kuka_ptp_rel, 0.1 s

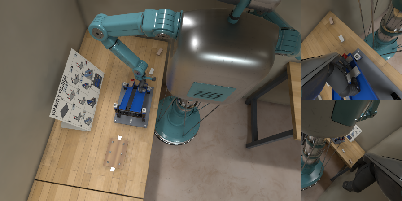R joints 34 50 -47 123 83 -74 -43, 303 -141 313, 0 0 -100, -14 99 0, 21, tips 15 22 125, 15 73 125, 6 43 74. L joints 21 75 -122 126 -14 -52 106, -51 323 115, -60 2 -80, -80 1 60, 13, tips 17 -27 106, 18 -65 108, 6 -44 70. Torso joints 491. Base. Camera -559 245 1282, 36 1 -93, 14 -99 5

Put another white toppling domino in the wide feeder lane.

R: GRIP(21.9)
L: GRIP(17.7)
L: SET_index({index_x -0.4, index_y -1.4, index_z -0.1})
